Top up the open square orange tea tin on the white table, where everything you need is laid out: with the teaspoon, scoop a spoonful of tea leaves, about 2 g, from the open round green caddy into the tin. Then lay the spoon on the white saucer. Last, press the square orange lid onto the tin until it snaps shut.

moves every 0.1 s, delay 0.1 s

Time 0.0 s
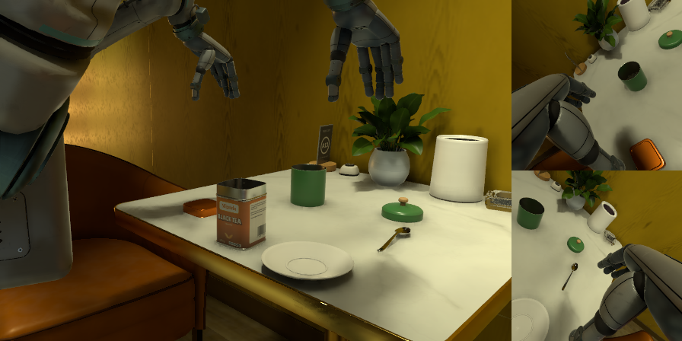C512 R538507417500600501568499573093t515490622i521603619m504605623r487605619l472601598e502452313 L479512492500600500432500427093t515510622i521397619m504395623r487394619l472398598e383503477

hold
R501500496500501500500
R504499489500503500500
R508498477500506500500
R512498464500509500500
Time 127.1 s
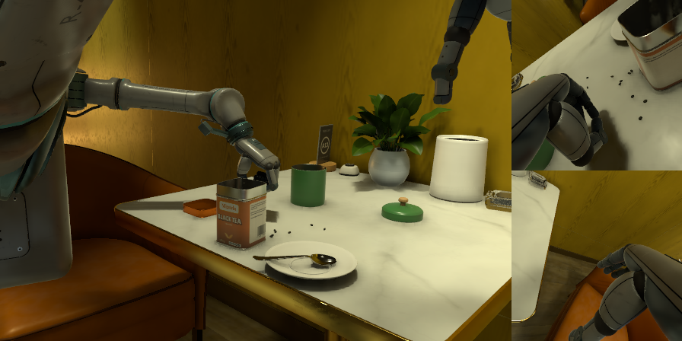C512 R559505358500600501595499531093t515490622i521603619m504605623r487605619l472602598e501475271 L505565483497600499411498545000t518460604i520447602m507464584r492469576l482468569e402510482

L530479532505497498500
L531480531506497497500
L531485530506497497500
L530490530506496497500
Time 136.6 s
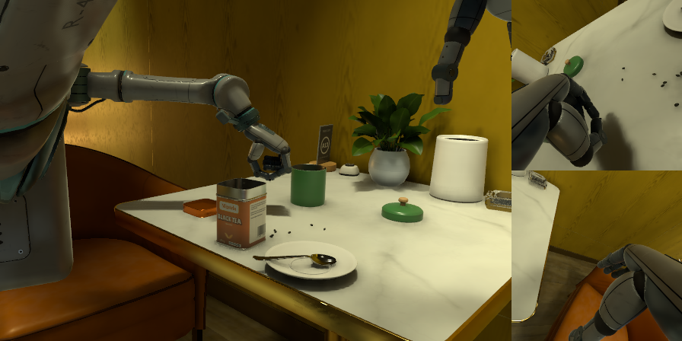C512 R559505358500600501595499531093t515490622i521603619m504605623r487605619l472602598e501475271 L513558492499600504402498519000t517460604i520448602m507465584r491469576l482468568e405507482

L532489533507508499500
L534495533507509498500
L534500532507509498500
L527503526506507498500
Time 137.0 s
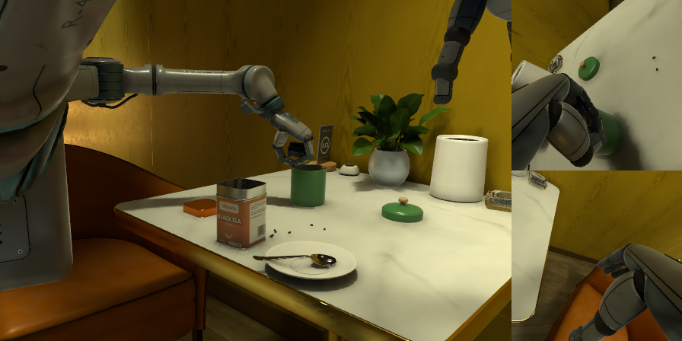C512 R559505358500600501595499531093t515490622i521603619m504605623r487605619l472602598e501475271 L527555507502599513405498532000t517460604i520448602m507465584r491469576l482468568e424506480

L519503519504505499500
L509502511503502499500
hold
hold
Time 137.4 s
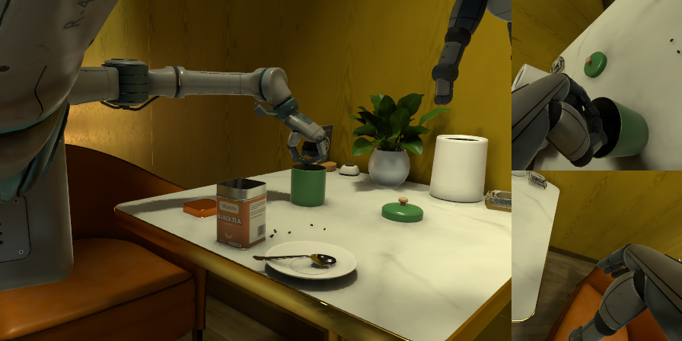C512 R559505358500600501595499531093t515490622i521603619m504605623r487605619l472602598e501475271 L532556512504599517407497536000t517460604i520448602m507465584r491469576l482468568e432506478

L500500500500500500500
hold
hold
hold
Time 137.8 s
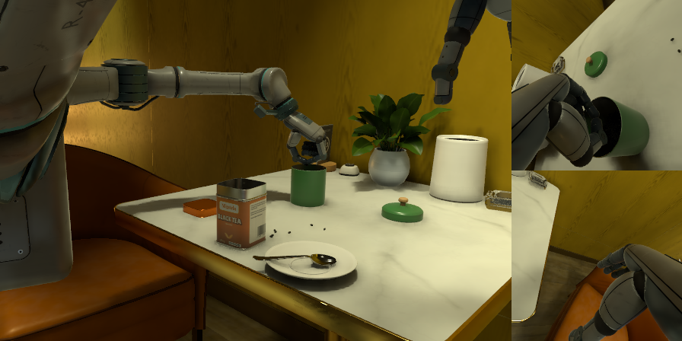C512 R559505358500600501595500531093t515490622i521603619m504605623r487605619l472602598e501475271 L533556512504599517407497536000t517460604i520448602m507465584r491469576l482468568e433506478

Lt501501500i500498500
Lt500504502i499494502m500499502r500500501l500500502
Lt500505502i498492502
Lt500505502i499493502r500500501l500499502
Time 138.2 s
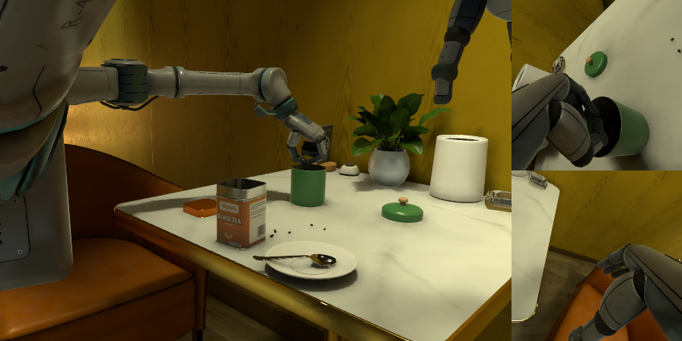C512 R559505358500600501595499531093t515490622i521603619m504605623r487605619l472602598e501475271 L532556512504599517407497536000t517463605i519443604m507464586r491469577l482468569e432506478

Lt500503500
Lt500501498
Lt500500499
Lt500501499i500498500
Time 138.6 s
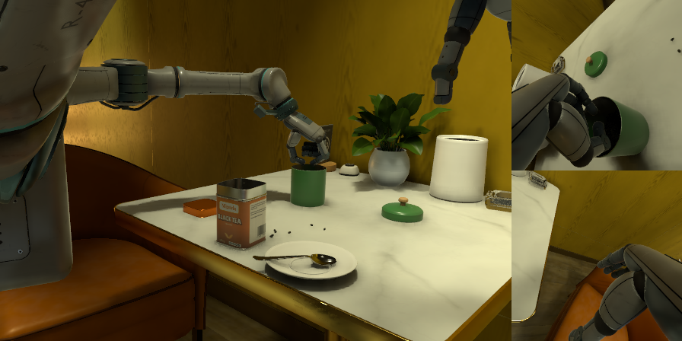C512 R559505358500600501595499531093t515490622i521603619m504605623r487605619l472602598e501475271 L532556512504599517407497536000t518466604i519438605m507464586r491469578l482468570e432506478

hold
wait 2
Le500491499
Le502485499
L500499500e502485498
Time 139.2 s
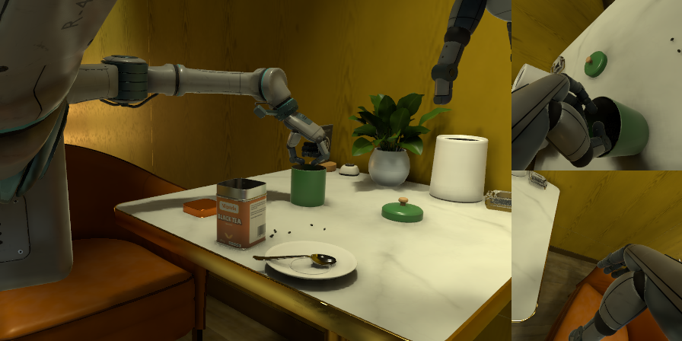C512 R559505358500600501595499531093t515490622i521603619m504605623r487605619l472602598e501475271 L532556512504599517407497536001t518467604i519437605m507464586r491469578l482468570e433503478

Le502486498
Le503486497
Le504486496
Le504487496
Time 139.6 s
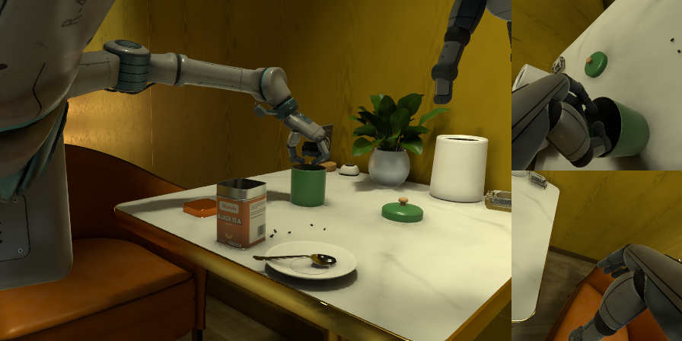C512 R559505358500600501595500531093t515490622i521603619m504605623r487605619l472602598e501475271 L532556512504599517407497536001t518467604i519437605m507464586r491469578l482468570e434497476

Le505486496
Le505487495
Le506488494
L497500496499499500500
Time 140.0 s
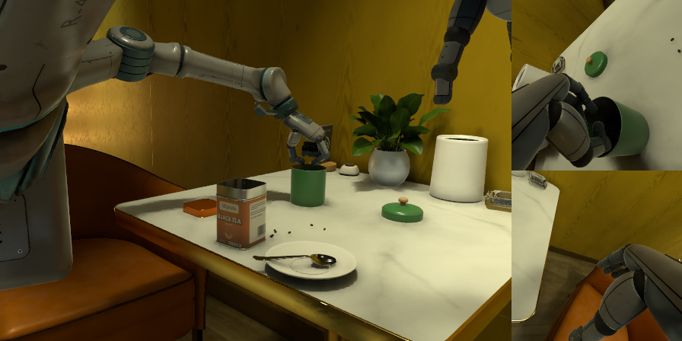C512 R559505358500600501595500531093t515490622i521603619m504605623r487605619l472602598e501475271 L532556512504599517407497536001t518467604i519437605m507464586r491469578l482468570e436491474

L493499490499498500500
L483499481497495501500
L475498470495493502500e467477503
L471500463494492501500
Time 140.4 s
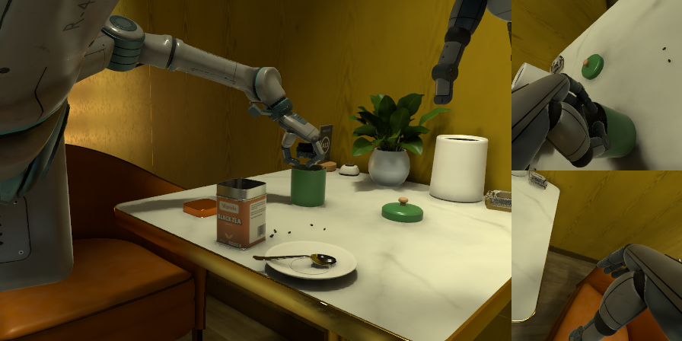C512 R559505358500600501595500532093t515490622i521603619m504605623r487605619l472602598e501475271 L526555504502599513405498530001t518467604i519437605m507464586r491469578l482468570e427484475

L469504460494491501500
L469509461494492502500
L472513463494494502500
L473517463495494502500
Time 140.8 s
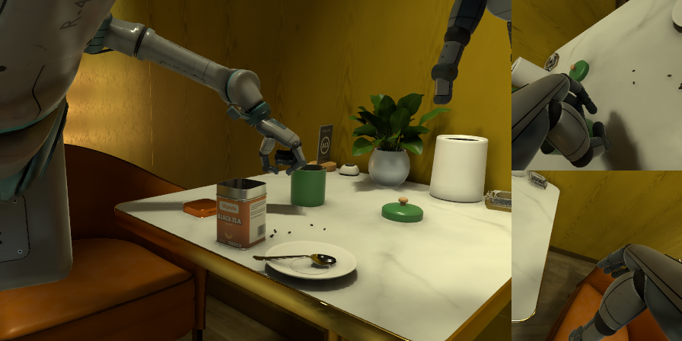C512 R559505358500600501595500531093t515490622i521603619m504605623r487605619l472602598e501475271 L513559486500600504402499518001t518467604i519437605m507464586r491469578l482468570e412477475

L473519463495493502500
L473519463495494501500e492480489
L474518465496494501500e500476485
L477521471497495502500e507479486
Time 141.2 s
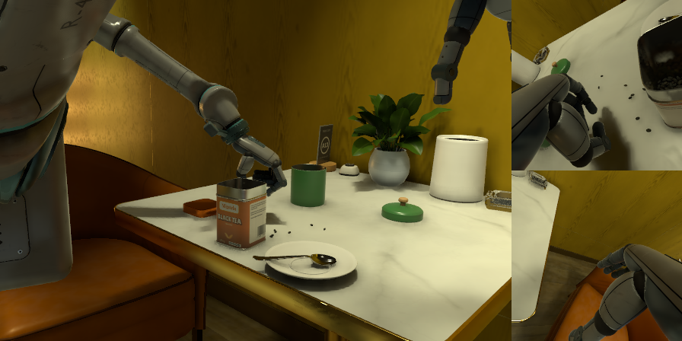C512 R559505358500600501595499531093t515490622i521603619m504605623r487605619l472602598e501475271 L501567470498600498400498508001t518467604i519437605m507464586r491469578l482468570e408469470

L482524479498497501500e512489492
L488525487e513498498
L494523493499500500500e514503501
L498517497
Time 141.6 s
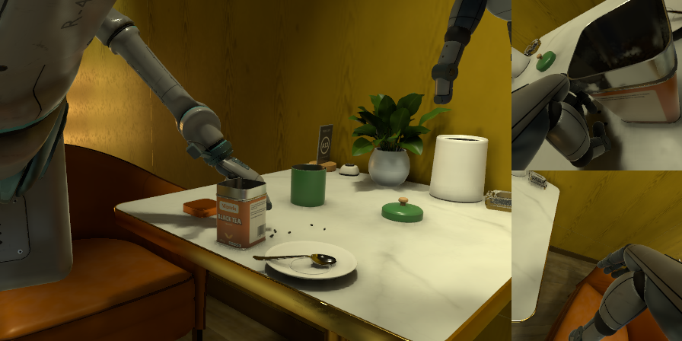C512 R559505358500600501595499531093t515490622i521603619m504605623r487605619l472602598e501475271 L495577463498600495400498506001t518467604i519437605m507464586r491469578l482468570e414466468

L500511499
L501505500
hold
Li499500501
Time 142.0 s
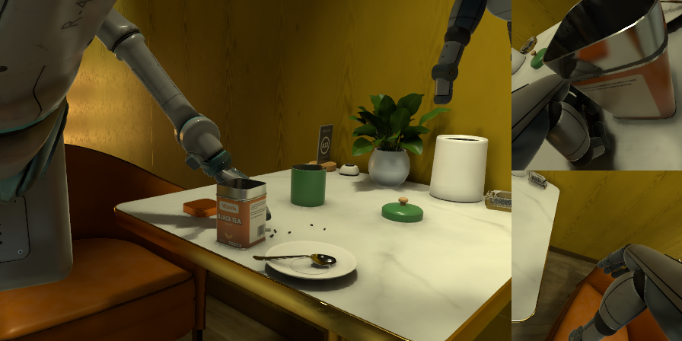C512 R559505357500600501595499531093t515490622i521603619m504605623r487605619l472602598e501475271 L496580463498600495400498506001t518467604i518438604m507464586r491469578l482468570e416467469

hold
Li499499501
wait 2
L499502502
L499502504i499499501
Li499498502
L499501502t500496500i500503501
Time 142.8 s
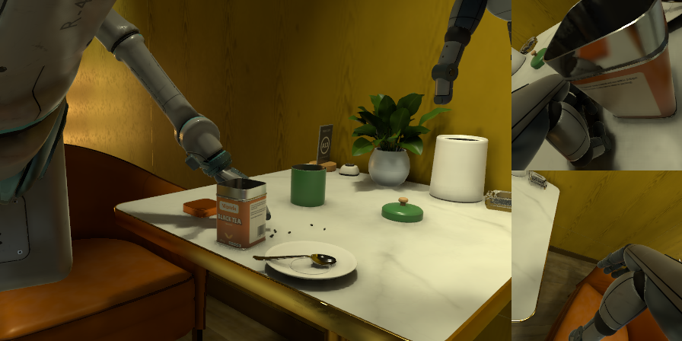C512 R559505357500600501595499531093t515490622i521603619m504605623r487605619l472602598e501475271 L495580463498600495400498506001t518467604i518438604m507464586r491469578l482468570e415468469

L499501501500500501500t500498499i500501500r500500499
Lt500496498i500504498m500502496r500501496l501501497
L500501500t500497498i500503498l501501496
Lm500502496r500501496l502501496
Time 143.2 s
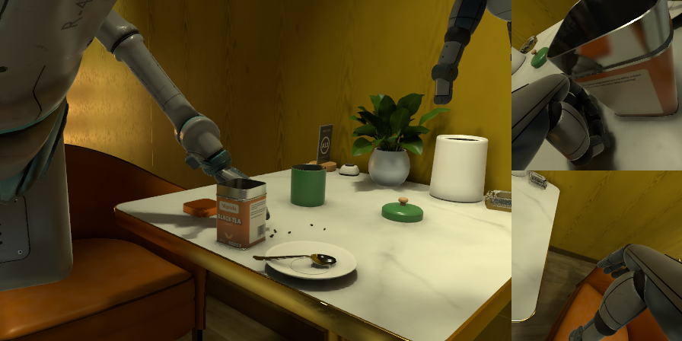C512 R559505358500600501595499531093t515490622i521603619m504605623r487605619l472602598e501475271 L495580464497600495400497506000t518463603i519441603m507465584r491469576l482468568e415468469

Lt500498500i500502500m500502496r500501496l502501496
Lt500498500i500502500m500502496r500501496l501500496
L500500500t500501502i500499501m499497505r500499504l499499506
Lm500497505r500499503l499498507
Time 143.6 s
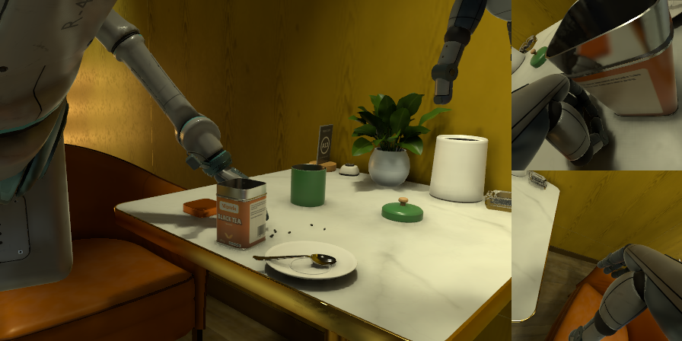C512 R559505358500600501595499531093t515490622i521603619m504605623r487605619l472602598e501475271 L495580464497600495400497506000t518461602i519444603m507467581r492470573l483469564e415468469

L500501500m500497505l499499506
Lm500499503r500499502l500499502
Li500499501
Li499499501
hold
Lt500501501i499499502l500500501
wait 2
Lt500496501i501504500
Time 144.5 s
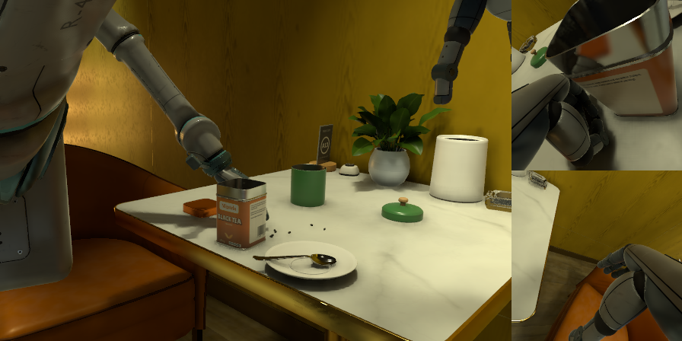C512 R559505357500600501595499531093t515490622i521603619m504605623r487605619l472602598e501475271 L495580464497600495400497506000t518462604i519443604m506464587r492468579l482468571e415468469

Lt500495500i501504499
Li501504499
Li500505498
Li500505498
Lt500501500
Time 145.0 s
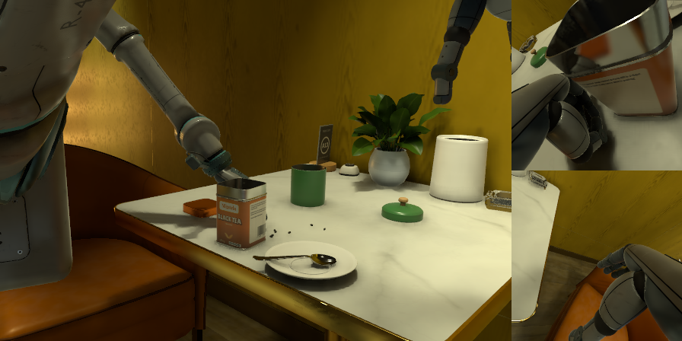C512 R559505357500600501595499531093t515490622i521603619m504605623r487605619l472602598e501475271 L495580464497600495400497506000t517458604i520447603m506464587r492468579l482468571e415468469

L500500500t500502500i500501499m500500499r500501498l501500499
L500496500m500500498
L500491500r500501497l501500498
L500487500m500501498
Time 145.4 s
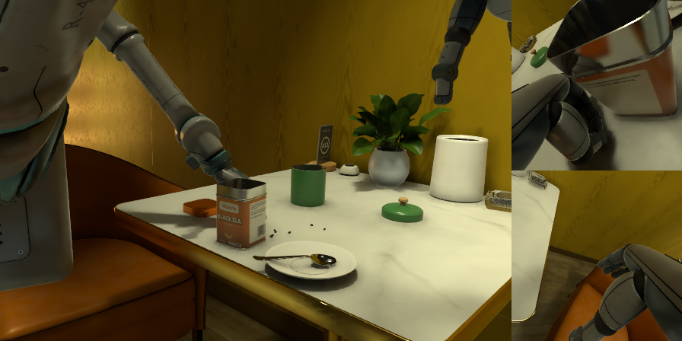C512 R559505358500600501595500531093t515490622i521603619m504605623r487605619l472602598e501475271 L495579464497600495400497506000t517460604i520448602m506464586r492469577l482468570e414467469

L501488500
L501494500t500499500
hold
L500500500
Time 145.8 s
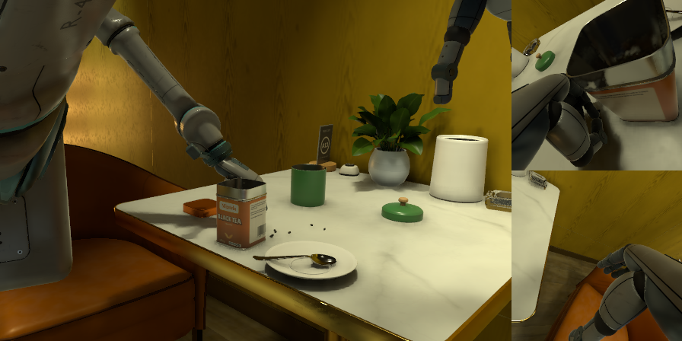C512 R559505358500600501595499531093t515490622i521603619m504605623r487605619l472602598e501475271 L495575463497600495400497506000t517461604i520448602m506465584r492469576l482468568e412466468

hold
hold
hold
hold
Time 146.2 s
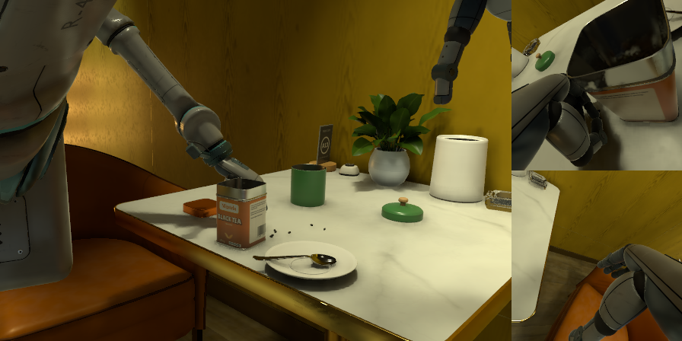C512 R559505358500600501595499531093t515490622i521603619m504605623r487605619l472602598e501475271 L495575463497600495400497506000t517460604i520448602m506465584r492469576l482468568e412466468

L502495503
L504489506
L508482511
L514477517501502499500
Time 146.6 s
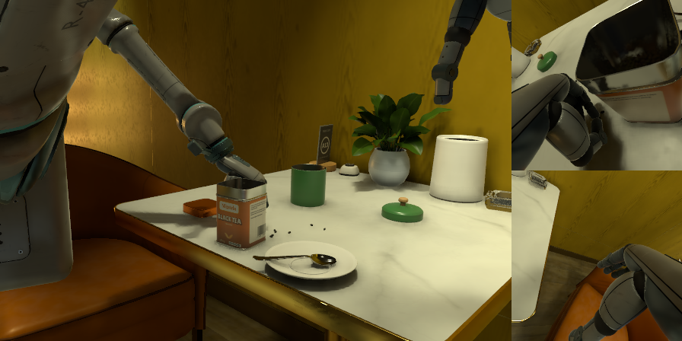C512 R559505358500600501595499531093t515490622i521603619m504605623r487605619l472602598e501475271 L497572465497600495400497506000t517460604i520448602m506465584r492469576l482468568e410466468

L520479524503504499500
L525482531504505499500
L527484535504506499500
L528485536504507499500
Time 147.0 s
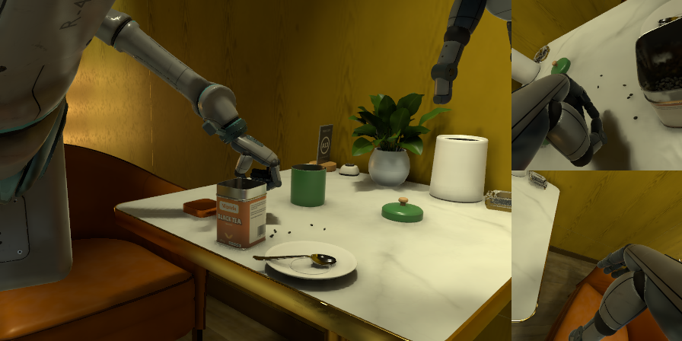C512 R559505357500600501595499531093t515490622i521603619m504605623r487605619l472602598e501475271 L506563477498600500401498512000t517460604i520448602m506465584r492469576l482468568e410472472

L526486534505506499500
L526486534505506499500
L527489534505507499500
L528495534505507498500
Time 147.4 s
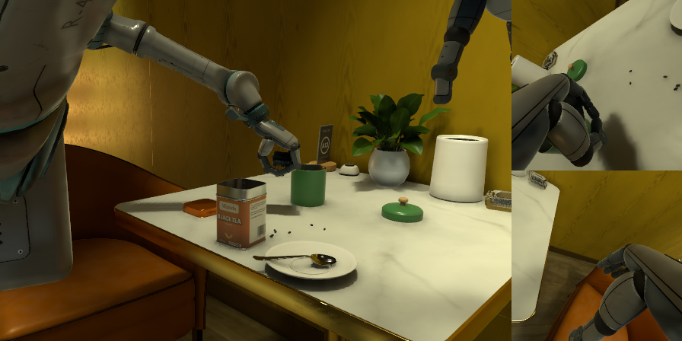C512 R559505358500600501595499531093t515490622i521603619m504605623r487605619l472602598e501475271 L518557493499600507402498522000t517460604i520448602m506465584r492469576l482468568e420479475

L528500535506508498500
L526502533507508498500
L521502527506506498500
L516500519504504498500
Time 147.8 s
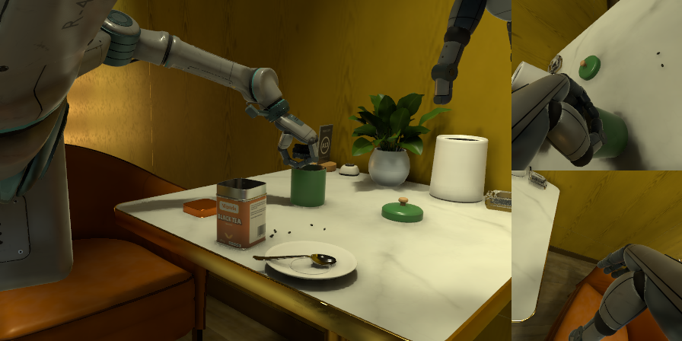C512 R559505358500600500595499531093t515490622i521603619m504605623r487605619l472602598e501475271 L529557508503599515406497533000t517460604i520448602m506465584r492469576l482468568e433488475

L508500510502502499500
hold
hold
hold
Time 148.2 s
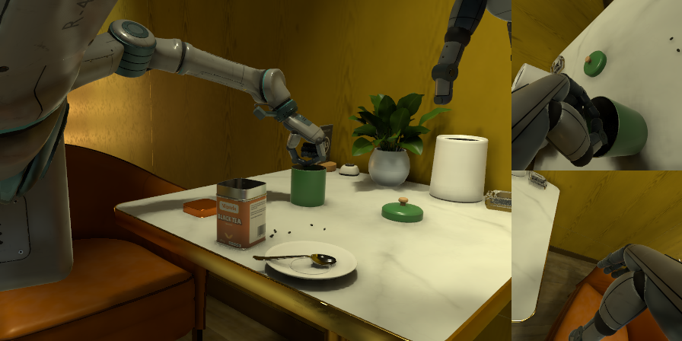C512 R559505358500600501595499531093t515490622i521603619m504605623r487605619l472602598e501475271 L532557512504598517407498536000t517460604i520448602m506465584r492469576l482468568e436490474

Li500499500
L500500500t500502500i499496501m500499501r499500500l500500501
Lt501505501i499492502m500499502r499500501l500500502
Lt501506500i499492502r500499502
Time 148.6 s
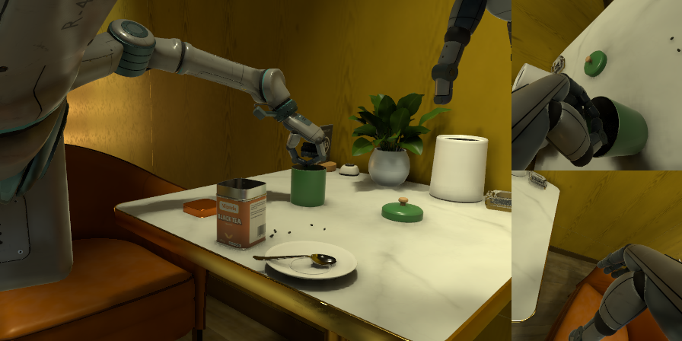C512 R559505358500600501595499531093t515490622i521603619m504605623r487605619l472602598e501475271 L532557512504598517407498536000t517461604i519446603m506464585r491469576l482468569e436490474

Lt500504500
Lm500500501
hold
hold
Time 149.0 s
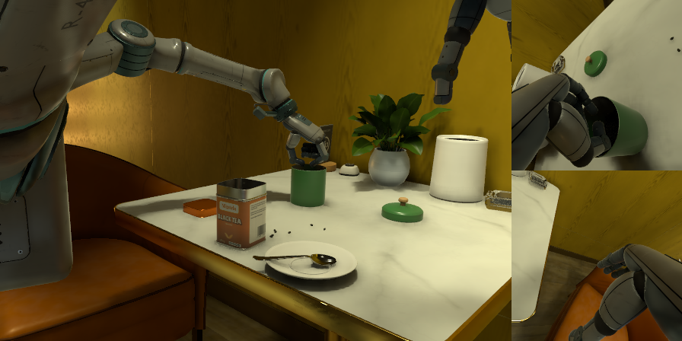C512 R559505358500600501595499531093t515490622i521603619m504605623r487605619l472602598e501475271 L532557512504598517407498536000t517466604i519439605m506464586r492468578l482468570e436490474

Lt500501500i499499500
hold
L497499496i500499500
L491498487498500501500
L483496476496498501500
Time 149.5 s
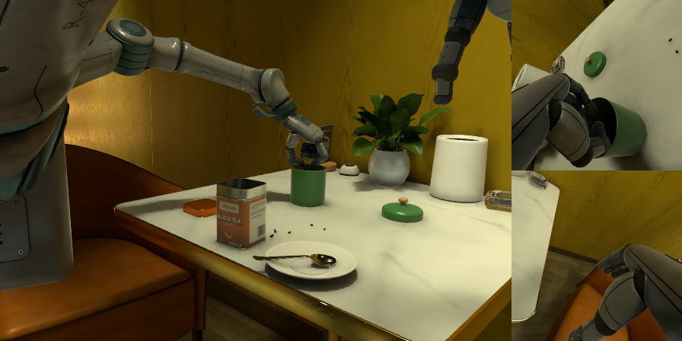C512 R560505358500600501595500531093t515490622i521603619m504605623r487605619l472602598e501475271 L530556509503599516407497535001t517467604i518438605m506464587r492468578l482468570e433488475

L477494466495497502500e470478502
L473496460494497502500e468478500
L473503459494497502500
L473512459493497503500
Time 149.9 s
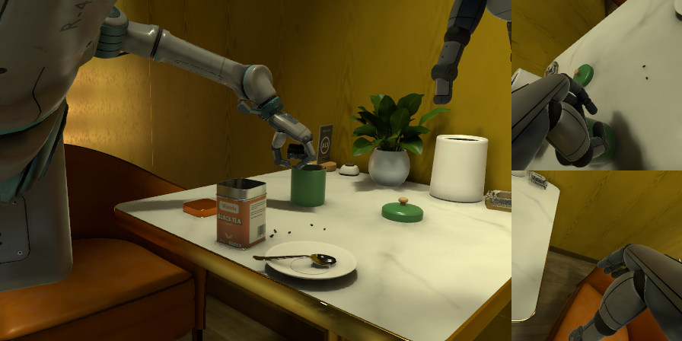C512 R559505357500600501595500532093t515490622i521603619m504605623r487605619l472602598e501475271 L519555492501600508405498531001t517467604i519438605m506464587r492468578l482468570e419479475

L474519460494498503500
L474523461495498502500
L472522461494498502500
L475522465495498502500
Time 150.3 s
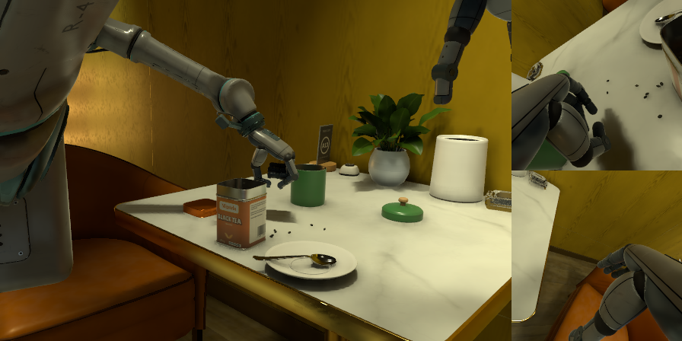C512 R559505358500600501595500532093t515490622i521603619m504605623r487605619l472602598e501475271 L508565474498600500404498528001t517467604i519438605m506464587r492468578l482468570e410477475

L482524472497498501500
L488525479498499501500
L494524487
L498519494
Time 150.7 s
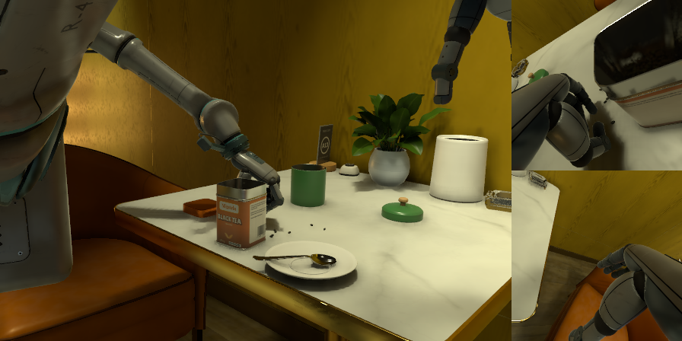C512 R559505358500600501595499531093t515490622i521603619m504605623r487605619l472602598e501475271 L502575464496600497403497526001t517467604i519438605m506464587r492468578l482468570e411477475

L499513498
L500507500
hold
L500500500
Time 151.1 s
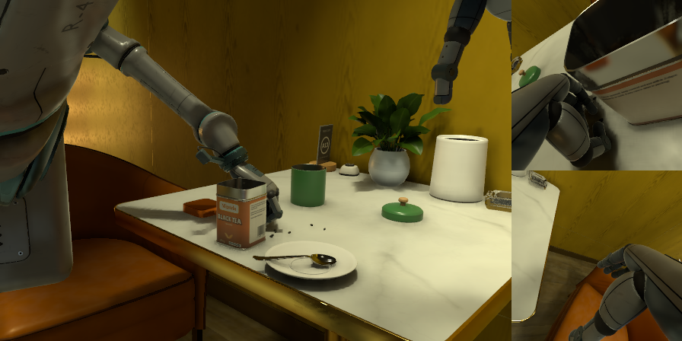C512 R559505358500600501595499531093t515490622i521603619m504605623r487605619l472602598e501475271 L502579464496600496404497526001t517467604i519438605m506464587r492468578l482468570e412479475

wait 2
L500501500
L499502499
L499502499
hold
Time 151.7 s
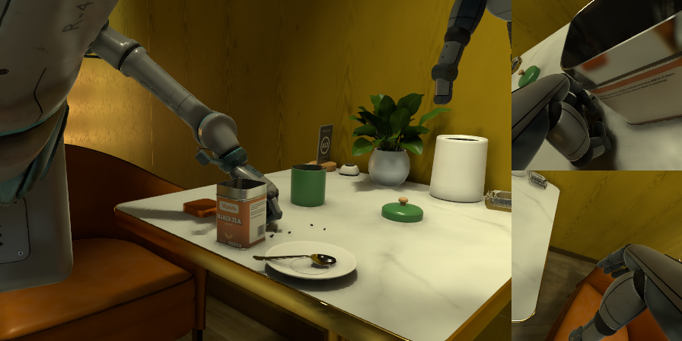C512 R559505358500600501595499531093t515490622i521603619m504605623r487605619l472602598e501475271 L502579464496600497404498526001t517467604i519438605m506464587r492468578l482468570e412479475

L500501500t500499500i500501500
Lt500496498i500504498m500501498r500501497l501500499
Lt500498500i500501500m499500500r499500500l500500501
Lt500497499i500503499m500500498r500501498l501500499
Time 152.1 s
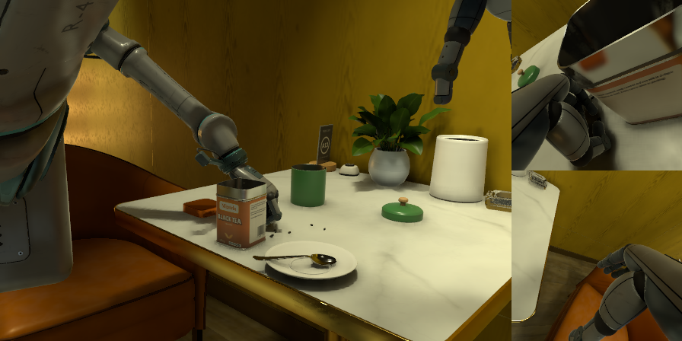C512 R559505358500600501595499531093t515490622i521603619m504605623r487605619l472602598e501475271 L502579464496600496404497526000t517464603i519440604m506464585r491469577l482468570e412479475

Lt500498501i500502500m500499501r500500501l500499501
Lt500500499i500502499r500500499
Lt500499501i500501500r500500501
L500501500t500500499i500502499r500500499
Lt500499501i500500501r499500500
L500501500t500499499i500502499m500500499r500500499l501500500
Lt500500501i500499501m500500501r499500500l501500501
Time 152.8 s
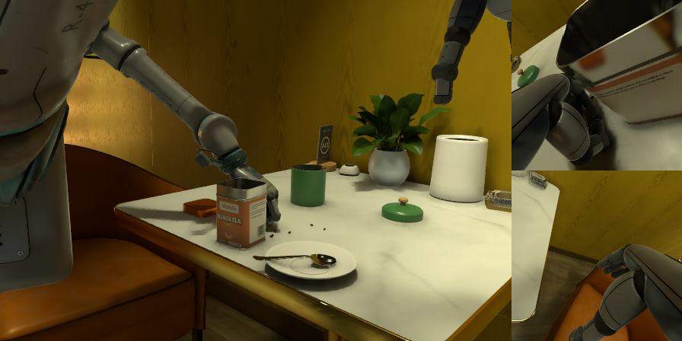C512 R559505358500600501595499531093t515490622i521603619m504605623r487605619l472602598e501475271 L502580464496600496404497526000t517462604i519442604m506464587r491469578l482468570e412479476

Lr501500500
Lm500500501r500501500
Lr500500499
Lr500500499
hold
Lt500495500i500505499
hold
Li501505499
Li501505498
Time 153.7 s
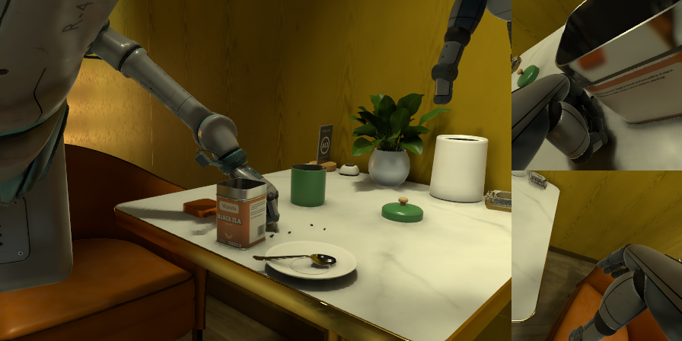C512 R559505358500600501595499531093t515490622i521603619m504605623r487605619l472602598e501475271 L502580464496600496404497526000t517458605i520446603m506464587r492468578l482468571e412479476

Li501505498
Lt500503499i500501499
Lt500502499i500501499m500500499r500501498l500500499
Lt500500499i500501499m500501498
L500498500m500501498r500501497l501500498
L501494499m500501498
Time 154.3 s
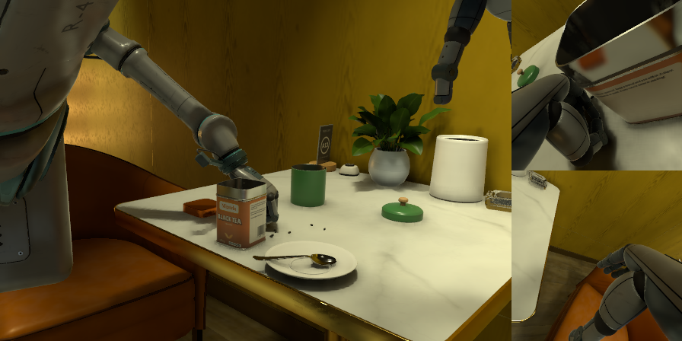C512 R559505358500600501595499531093t515490622i521603619m504605623r487605619l472602598e501475271 L502580464496600496404497526000t517461604i520448603m507464586r492469577l482468570e412479475

L501490499
L500487500
L500489500
L500495500
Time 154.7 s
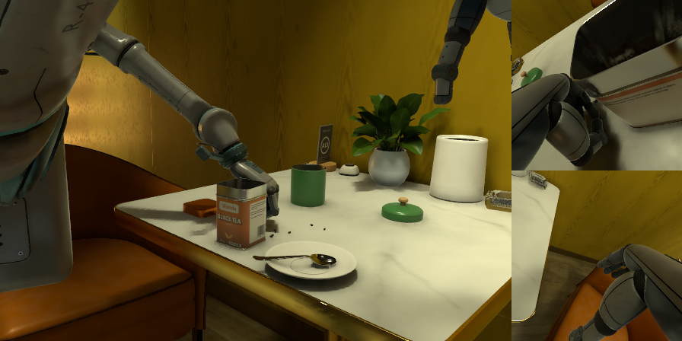C512 R559505358500600501595499531093t515490622i521603619m504605623r487605619l472602598e501475271 L502575464497600497403498526000t517460604i520448603m507465585r492469576l482468568e410477475

L500499500
Li500500499
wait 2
L500501500
L500503500t500502500i499497501m500500501r500500501l500500501
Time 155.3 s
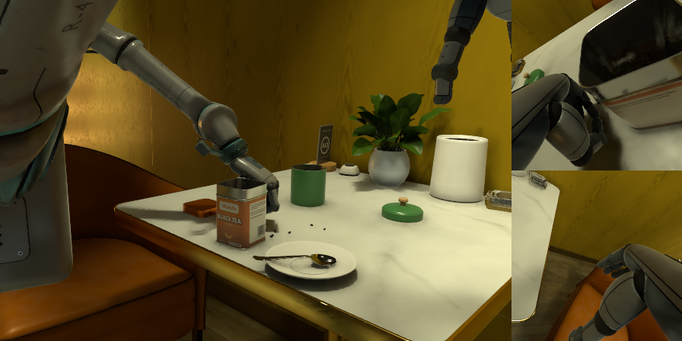C512 R559505358500600501595499531093t515490622i521603619m504605623r487605619l472602598e501475271 L502575463496600496404497526000t517460604i520447602m507465585r492469576l482468568e410477475

L501504501499500500500t501505500i499493502m500499502l500500502
L502506501t501504500i499493502r500499502
L501507501t500505501i499493502
L501508501t500503500
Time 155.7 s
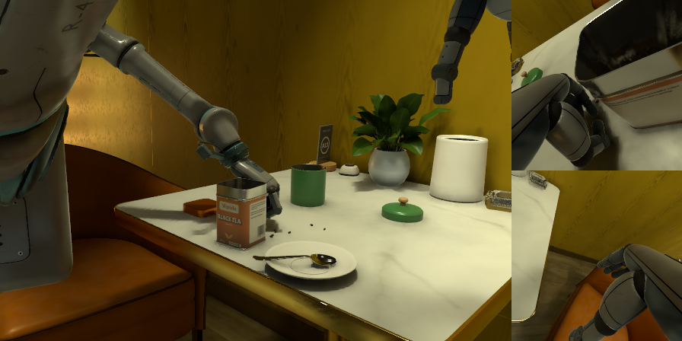C512 R559505358500600501595499531093t515490622i521603619m504605623r487605619l472602598e501475271 L502577464496600495404498526000t518465604i519440604m507464586r492469578l482468570e411479475

L501507500
L500506500
L500504500
hold
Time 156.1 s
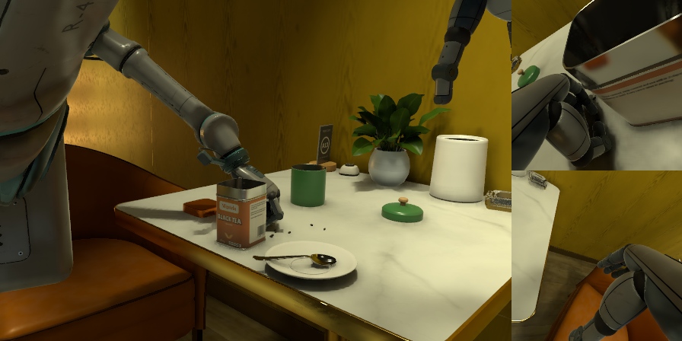C512 R559505358500600501595499531093t515490622i521603619m504605623r487605619l472602598e501475271 L502580464496600496404498526001t518467604i518438605m507464586r492468578l482468570e413480476

hold
Li500499500
L500501500
L500503500
hold
L499503500t500496500i500503500
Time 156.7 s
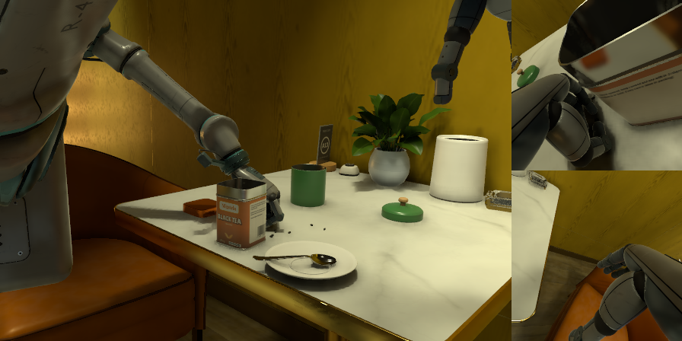C512 R559505357500600501595499531093t515490622i521603619m504605623r487605619l472602598e501475271 L503580464497600496404498526000t518467604i519438604m507464586r492468578l482468570e413480476

L499502500t500498499i500502500r500500499
Lt500496498i500503499m500502496r500501496l501500497
L499501500t500497498i500503499l502501496
Lt500497499m500502496r500501496
Lm500502496r500501496l501501496
